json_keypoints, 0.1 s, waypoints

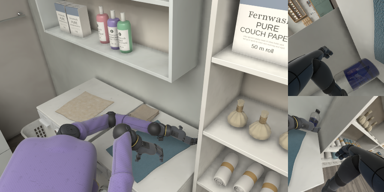R 490 72 251, 0 0 -100, 100 0 0, 83, tips 17 -11 104, 26 92 107, 7 92 107. L 727 343 121, 85 49 -21, -51 86 -4, 83, tips 16 31 90, 26 -113 92, 7 -113 92. Camera 478 -628 1062, 1 82 -57, 100 -4 -5
{"right": {"points": [490.0, 72.5, 370.5, 438.3, 72.2, 250.7, 540.9, 72.2, 250.4], "thumb": [16.7, -10.8, 104.2], "index": [26.3, 91.8, 106.6], "middle": [7.2, 91.8, 106.6]}, "left": {"points": [625.8, 284.1, 145.5, 701.3, 387.0, 118.5, 753.5, 298.7, 122.8], "thumb": [16.4, 30.8, 90.4], "index": [26.3, -112.9, 92.0], "middle": [7.2, -112.9, 92.0]}}

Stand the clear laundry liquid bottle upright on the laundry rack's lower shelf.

{"right": {"points": [490.1, 72.3, 370.1, 438.6, 72.2, 250.2, 541.2, 72.3, 250.0]}, "left": {"points": [625.4, 280.7, 143.3, 703.0, 382.9, 119.6, 753.4, 293.6, 121.4], "thumb": [16.5, 31.1, 90.2], "index": [26.3, -112.8, 92.1], "middle": [7.2, -112.6, 92.2]}}
